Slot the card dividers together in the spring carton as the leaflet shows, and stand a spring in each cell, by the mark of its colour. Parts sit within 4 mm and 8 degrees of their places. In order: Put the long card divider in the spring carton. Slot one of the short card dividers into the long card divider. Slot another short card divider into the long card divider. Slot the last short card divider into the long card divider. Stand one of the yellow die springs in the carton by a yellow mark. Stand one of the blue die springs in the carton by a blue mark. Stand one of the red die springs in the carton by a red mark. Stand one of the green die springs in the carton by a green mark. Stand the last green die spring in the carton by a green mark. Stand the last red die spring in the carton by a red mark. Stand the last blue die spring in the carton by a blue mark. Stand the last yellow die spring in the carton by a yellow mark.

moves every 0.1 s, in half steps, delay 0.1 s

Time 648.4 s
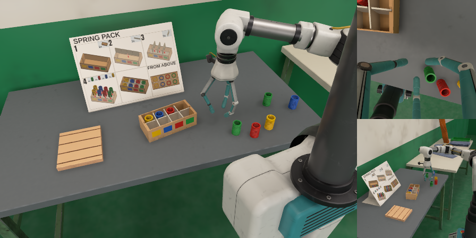C542 R537654432499600501600501506042t500473699i524514699m476514699e625593424

R570522473498496499500
R543524484
R519518492
hold
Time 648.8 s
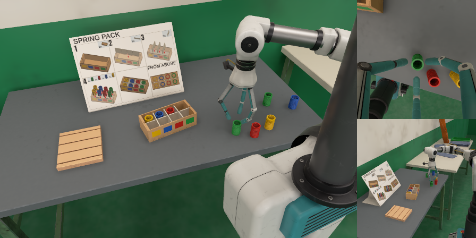C542 R548658429499600500600501508042t500473699i524514699m476514699e635595419

hold
hold
R500506498
R500516498
R499522496
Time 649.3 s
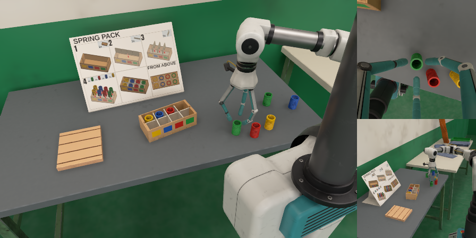C542 R548659429500600500600500508042t500473699i524514699m476514699e635595419

R497520497e505502497
R499512496
R500504498
hold
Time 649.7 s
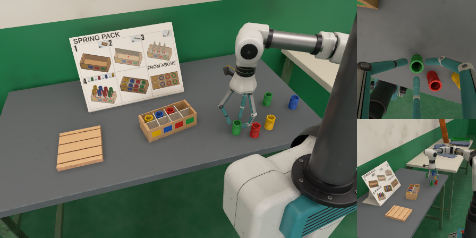C542 R548663429500600500600500508042t500473699i524514699m476514699e635595419

Rt500502500i498499500m502499500
Rt500505500i496498500m504497500
Ri496498500
Rt500504500i496498500m504498500
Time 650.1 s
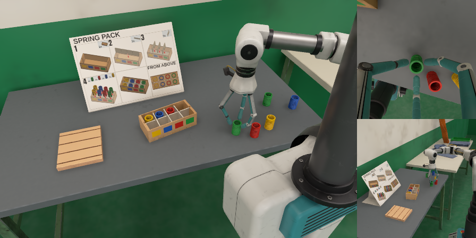C542 R548663429500600500600500508034t500477699i521512699m480511699e636595419

Rt500504500i496498500m504498500
Rt500504500i496498500m504498500
Rt500505500i496498500m504498500
Rt500501500i499499500m501499500
Rt500505498i493496497m507496497
Rt500507498i491495497m509494497
